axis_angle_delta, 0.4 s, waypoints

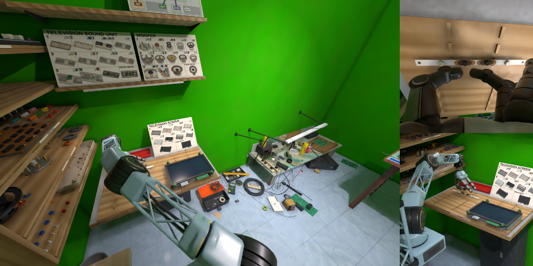R 890 381 58, -1 -11 -99, 0 -99 11, 13, tips 0 -19 158, 30 125 157, 0 17 160, -30 125 157. Base. Camera 22 168 840, 77 -34 -54, -40 -91 0

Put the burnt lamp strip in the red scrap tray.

position: 0.3 0.0 -2.9; rotation: 0.78 -0.60 -0.15 0.1; gripper: 1.2; thumb: 0.0 0.0 0.0; index: 0.0 0.1 0.0; middle: 0.0 0.0 0.0; ring: 0.0 0.0 0.0
